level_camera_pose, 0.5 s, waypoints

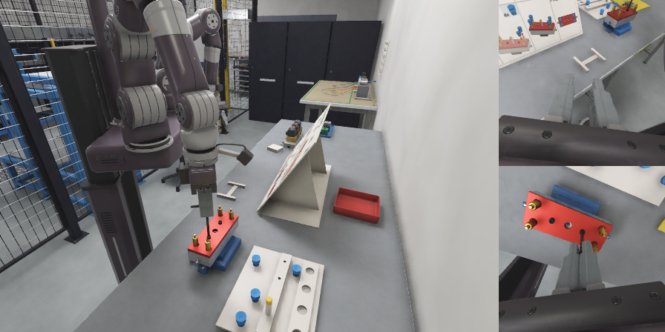R -93 347 452, 0 100 0, 17 0 -99, 4. L -109 332 980, 32 45 -83, -93 0 -36, 24. Base. Camera 1353, 0 47 89, 100 0 0
R477587363500600500517500401004 L473583495532545417407500464024 B500500500

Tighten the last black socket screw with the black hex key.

R477585363500600500517500401000 L473583495532545416407500464024
